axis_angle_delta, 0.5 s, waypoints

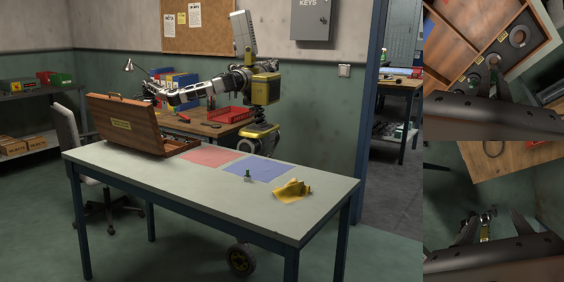R 359 -298 172, 1 1 -100, -9 -100 -1, 68. L 557 322 125, 0 0 -100, 50 -87 0, 13. Base. Camera -1071 1895 680, 57 -77 -30, -81 -59 -1

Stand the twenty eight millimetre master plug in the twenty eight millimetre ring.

right position: 0.0 0.0 0.0
left position: 0.3 0.0 -1.9; rotation: -0.16 -0.93 0.33 0.2; gripper: 0.7
base: 0.0 0.0 0.0
